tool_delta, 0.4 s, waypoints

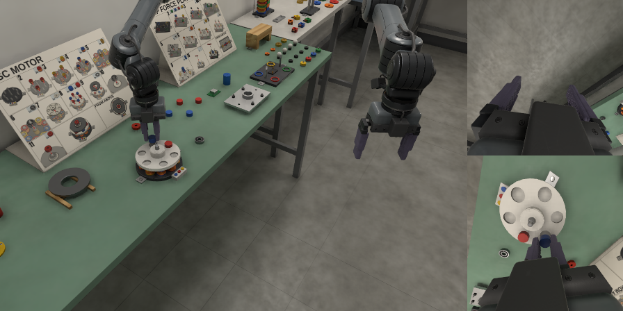R -226 708 908, 0 100 0, -99 0 -12, 23. L 354 560 674, 0 100 0, -100 0 0, 94. Base. Camera 788, 2 65 76, 100 -3 0

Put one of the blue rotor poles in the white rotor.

R500501508500500500495 L500500500500500500500 B500500500
